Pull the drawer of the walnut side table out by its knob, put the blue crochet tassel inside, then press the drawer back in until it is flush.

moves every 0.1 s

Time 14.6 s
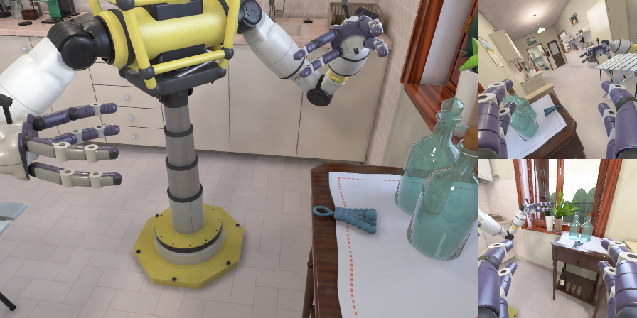C533 R428599419595507530531495405202t529383735i529616735m471616735r471384735e280650471 L571578509455507411420541544201t529617735i529383734m471383734r471617734e596666655

Rt500501500i500499500m500499500r500501500 Lt500499500i500501500m500501500r500499500
R504502500500501501500t500512500i500488500m500488500r500512500 L499501497501498501500t500488500i500512500m500512500r500488500
R512506499500501502500 L497504491502495502500t500488500i500512500m500512500r500488500
R520510498500502503500t500510499i500490499m500490499r500510499 L495507484504491503500t500490500i500511500m500511500r500489500
R527514497500504504500t500506499i500490499m500490499r500510499 L494509478506488505500t500494500i500511500m500511500r500489500
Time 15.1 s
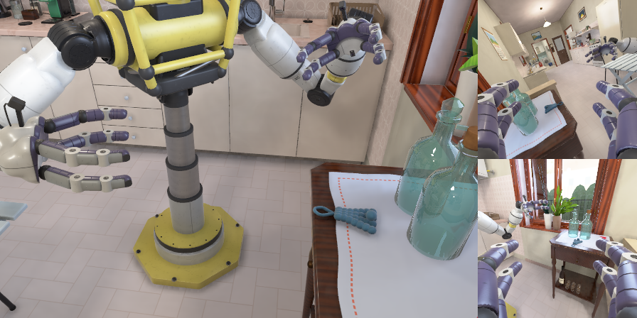C533 R434602418595510528529497404179t529397734i529602735m471602735r471398735e280648469 L570580504463510408415536538179t529603735i529398735m471398735r471602735e597665654

R532517498500505506500t500505500i500489500m500489500r500511500 L492509476506486506500t500495500i500511500m500511500r500489500
R535520498500506506500t500506500i500488500m500488500r500512500e495480487 L492511475506485506500t500495500i500511500m500511500r500489500e498502478
R536523497500506506500t500508500i500488500m500488500r500512500 L491512473507484506500t500493500i500511500m500511500r500489500e496504468
R535524497499507507500t500508500i500488500m500488500r500512500 L491510472507484506500t500492500i500511500m500511500r500489500e495503459
R534524497499507507500t500508500i500488500m500488500r500512500 L491510472507484506500t500491500i500511500m500511500r500489500e493502452
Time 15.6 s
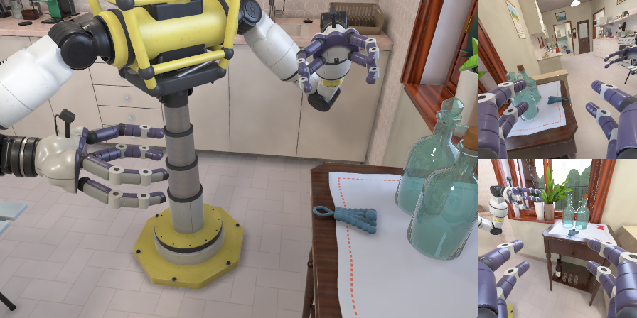C533 R452613417595521522522499403151t529408734i529584734m471584734r471416734e280637460 L567586490485517403404522519152t529593735i529415735m471415735r471585735e596666641

R533526498499507506500t500508500i500488500m500488500r500512500 L491510472507484506500t500491500i500511500m500511500r500489500e491500447
R532528497499507506500t500509500i500488500m500488500r500512500 L491510471507484506500t500491500i500512500m500512500r500489500e489498443
R530528498499507506500t500510500i500488500m500488500r500512500 L491510471508485506500t500491500i500512500m500512500r500488500e487495441
R530529498500507506500t500510500i500488500m500488500r500512500e509482480 L491511471508485506500t500491500i500512500m500512500r500488500e484491439
R528530497500506506500t500510500i500488500m500488500r500512500e513492483 L492510470508485506500t500491500i500512500m500512500r500488500e483489440
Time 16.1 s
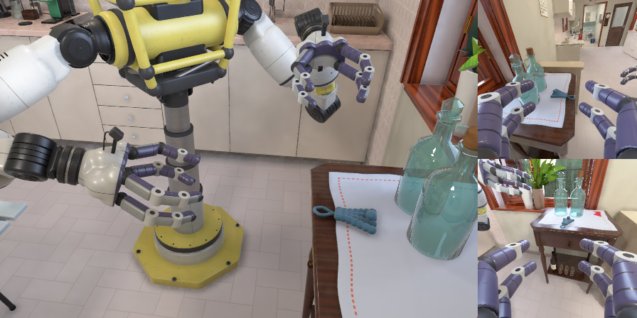C533 R472631416594533512512501401113t529425734i529563734m471563734r471437734e283625448 L564593473513531406401508490116t529576735i529435735m471435735r471565735e589665611

R527532498499506506500t500510500i500488500m500488500r500512500e517500484 L490511469508484506500t500490500i500512500m500512500r500488500e483485440
R525533498499506506500t500511500i500488500m500488500r500512500 L490511469508484506500t500491500i500505500m500505500r500495500e494474448
R523534499499506506500t500512500i500488500m500488500r500512500 L491510470508485506500t500489500i500504500m500504500r500495500e505463455
R522535498499506506500t500512500i500488500m500488500r500512500 L492510469508485506500t500488500e509455458
R521537499500505505500t500512500i500488500m500488500r500512500 L491511468508485507500t500499500i500503500m500503500e511448459
